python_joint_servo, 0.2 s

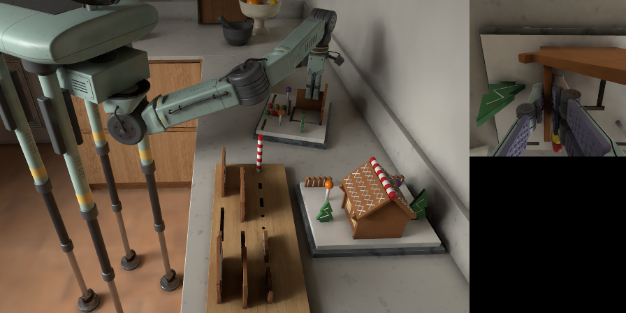R joints -21 111 -87 63 -73 102 69, 584 501 95, 0 0 -100, 29 -96 0, 8. Torso joints 619. Base. Camera 977 -648 682, -43 69 -59, 85 53 0
arm.servo_j([-0.370, 1.929, -1.511, 1.092, -1.274, 1.784, 1.209])
arm.gripper.move(0.008)
torso.move(0.619)
base.move(0.000, 0.000, 0.000)

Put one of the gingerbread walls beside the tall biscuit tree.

arm.gripper.move(0.020)
